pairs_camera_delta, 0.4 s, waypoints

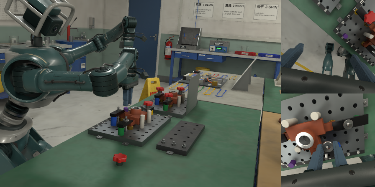R -58 39 1244, -5 97 23, -41 19 -89, 23. L -71 -160 1498, -7 97 24, 7 24 -97, 110. Base. Camera 467, 7 -97 -24

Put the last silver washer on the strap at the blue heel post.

R: position x=-38 y=-6 z=+35 rotation rx=+0.2 ry=-0.1 rz=+0.2 grip=-23 | L: position x=+0 y=+0 z=+0 | base forward=+0 left=+0 turn_left=+0.0
